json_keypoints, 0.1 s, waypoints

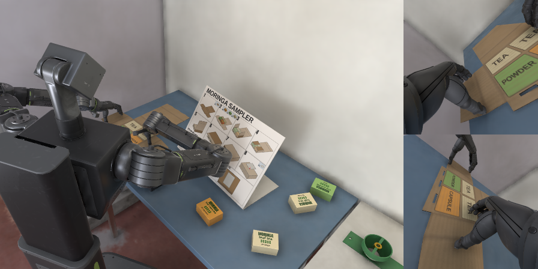R 480 12 817, 7 6 -100, 78 62 9, 72, tips 14 -4 104, 18 81 105, 3 81 105, -10 81 102, -23 80 90. L 556 229 824, 22 -10 -97, -88 40 -24, 71, tips 12 3 105, 18 -80 105, 3 -81 105, -10 -82 102, -23 -81 90. Base. Camera -488 -533 1709, 75 23 -62, 32 -95 4
{"right": {"points": [471.9, 5.0, 936.1, 444.4, -16.0, 812.3, 516.5, 41.0, 821.0], "thumb": [14.0, -4.0, 104.4], "index": [17.6, 80.9, 105.3], "middle": [3.4, 80.9, 105.2], "ring": [-10.5, 81.4, 102.2], "little": [-23.4, 80.3, 89.7]}, "left": {"points": [529.2, 241.2, 940.2, 515.2, 247.1, 812.7, 596.0, 210.7, 834.8], "thumb": [12.4, 3.3, 104.7], "index": [17.7, -80.4, 105.1], "middle": [3.4, -80.9, 105.2], "ring": [-10.5, -81.5, 102.1], "little": [-23.5, -80.6, 89.6]}, "base": [0.0, 0.0, 0.000]}

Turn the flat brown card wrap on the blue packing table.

{"right": {"points": [470.4, 0.9, 931.5, 444.2, -21.1, 807.4, 515.1, 38.7, 816.8], "thumb": [10.9, -4.9, 104.1], "index": [17.6, 81.1, 105.3], "middle": [3.4, 81.1, 105.2], "ring": [-10.5, 80.9, 102.2], "little": [-23.7, 82.1, 89.1]}, "left": {"points": [492.5, 246.4, 935.3, 474.8, 254.7, 806.8, 561.8, 212.5, 830.7], "thumb": [12.6, 11.7, 102.6], "index": [17.6, -81.0, 105.8], "middle": [3.4, -81.0, 105.2], "ring": [-10.5, -81.9, 102.2], "little": [-23.6, -81.6, 88.9]}, "base": [0.2, -0.5, 0.001]}
